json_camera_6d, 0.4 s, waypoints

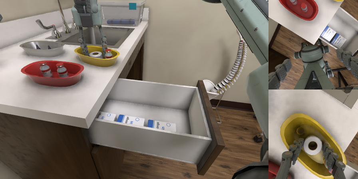R -151 -144 534, -3 68 73, 99 -7 10, 55. L -124 -110 205, 0 80 60, 84 -33 44, 116. Camera 1104, 0 -80 -60
{"right": {"position": [-0.151, -0.144, 0.534], "rotation": [-0.123, -0.726, 0.676, 0.992, -0.072, 0.102], "gripper": 0.055}, "left": {"position": [-0.124, -0.110, 0.205], "rotation": [-0.546, -0.503, 0.670, 0.838, -0.328, 0.436], "gripper": 0.116}}

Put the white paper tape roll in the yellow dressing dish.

{"right": {"position": [-0.137, -0.191, 0.493], "rotation": [-0.123, -0.726, 0.676, 0.992, -0.072, 0.103], "gripper": 0.055}, "left": {"position": [-0.125, -0.110, 0.205], "rotation": [-0.546, -0.503, 0.670, 0.838, -0.328, 0.436], "gripper": 0.116}}
